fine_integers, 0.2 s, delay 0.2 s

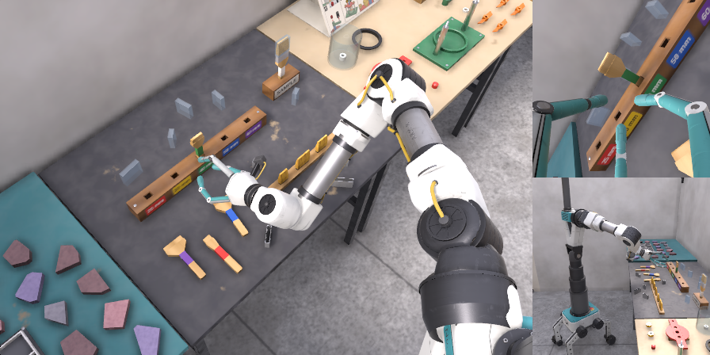R 529 -532 110, 69 -58 -44, -35 26 -90, 44, tips 0 -28 200, 24 14 199, -24 14 199. Base. Camera 307 160 1188, 5 -53 -84, -100 -10 0
52858,-53235,10989,-10129,21195,-13419,4356,0,-2847,19981,2429,1382,19905,-2448,1385,19946,0,0,0

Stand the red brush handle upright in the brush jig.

51547,-44760,9055,-12155,25571,-7207,4337,0,-2852,19978,2465,1375,19900,-2457,1394,19940,-25,-7,-3
